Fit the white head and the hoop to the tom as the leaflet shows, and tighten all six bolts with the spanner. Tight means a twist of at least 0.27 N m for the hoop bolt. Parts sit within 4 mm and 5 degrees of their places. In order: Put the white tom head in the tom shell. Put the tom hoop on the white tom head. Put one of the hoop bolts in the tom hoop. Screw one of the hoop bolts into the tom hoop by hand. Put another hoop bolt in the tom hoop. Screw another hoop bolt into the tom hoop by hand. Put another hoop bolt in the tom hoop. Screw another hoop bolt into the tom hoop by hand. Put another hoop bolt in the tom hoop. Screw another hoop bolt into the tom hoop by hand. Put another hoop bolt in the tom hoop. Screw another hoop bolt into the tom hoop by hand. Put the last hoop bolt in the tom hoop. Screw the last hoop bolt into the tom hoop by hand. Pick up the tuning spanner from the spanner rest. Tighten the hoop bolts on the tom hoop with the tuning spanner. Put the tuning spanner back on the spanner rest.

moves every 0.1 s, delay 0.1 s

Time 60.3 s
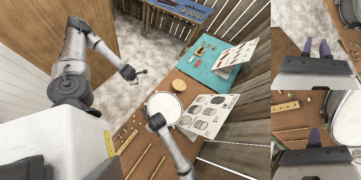C564 R525671264497600497564504577000e561630191 L500664344530594517503517401026e425577370 E570564

R459492465489486515500e503498497 L498530473499541502500
R450496458487484518500e504496499 L496529469499543503500
R448495455485483519500e502497502 L497527466498544504500
R446495454485483520500e494506501 L495524464498544505500e526516502
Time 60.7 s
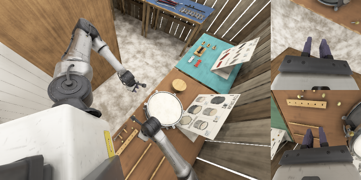C564 R507667248478595479543529585024e562629190 L499677332531595496445514418026e433580371 E570564

R446496454486482520500e492509503 L495521462499544506500
R447498454488481519500e491509506 L493518459500544507500e535520500
R450499455490481517500e485514505 L495514460500544508500e541520498
R451503454494480515500 L493512458500544509500e550520494
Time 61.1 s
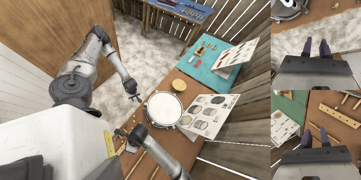C564 R485666229463581454508552585027e559632192 L497685316513597480405506470026e446588371 E570564

R452508454498479513500 L495511457501544509500e554523490
R453512455502478511500 L498510459502544507500e555525485
R454516456506478509500 L500510461502544505500e558523480
R456521458511478508500 L503510464502544502500e559519475
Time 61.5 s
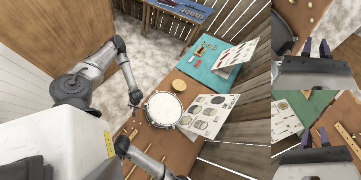C564 R464670209467574441472552581027e549641192 L495690298488598482407495535026e469598367 E570564

R458524459515478507500e467523495 L508510466501544500500e549522472
R461527461518479505500e467522494 L512510469501544497500e544521471
R464528464520480504500 L514511470500543495500
R471524471519483503500 L518510475499542492500e533513473
